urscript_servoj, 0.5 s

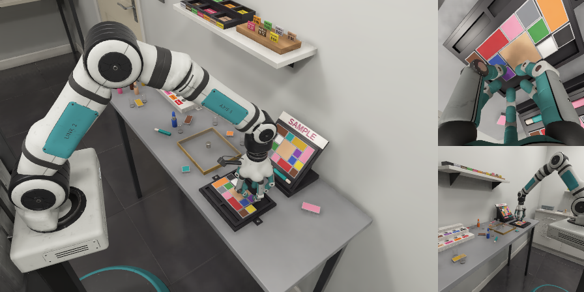R joints 2 32 101 -1 48 -16, 600 -25 50, -2 -1 -100, 97 24 -2, 34, tips 0 -25 147, 24 -8 147, 15 20 147, -15 20 146, -24 -8 147. Torso joints 662. Base. Camera 278 -606 826, 25 70 -67, 94 -34 0
servoj([0.0421, 0.5573, 1.7603, -0.0145, 0.8405, -0.2797])
rq_move(201)
set_thumb([0.000, -0.025, 0.147])
set_index([0.024, -0.008, 0.147])
set_middle([0.015, 0.020, 0.147])
set_ring([-0.015, 0.020, 0.146])
set_little([-0.024, -0.008, 0.147])
set_torso([0.662])
set_base([0.000, 0.000, 0.0000])

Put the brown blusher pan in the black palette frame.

servoj([-0.1500, 0.4998, 1.7732, -0.0102, 0.8888, 0.0982])
rq_move(143)
set_thumb([0.000, -0.043, 0.147])
set_index([0.041, -0.013, 0.147])
set_middle([0.025, 0.035, 0.147])
set_ring([-0.025, 0.034, 0.146])
set_little([-0.041, -0.013, 0.146])
